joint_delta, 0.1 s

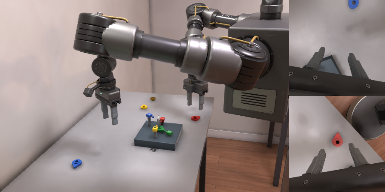R joints 99 20 -117 135 -67 -10 -50, 357 -164 77, 0 0 -100, -94 33 0, 59. L joints 108 31 -115 101 -72 12 46, 533 249 157, 0 0 -100, 92 -39 0, 59. Torso joints 707. Camera -90 982 626, 50 -78 -38, -85 -52 -5

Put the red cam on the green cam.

R466491486480504467619500 L512533459402503532638500
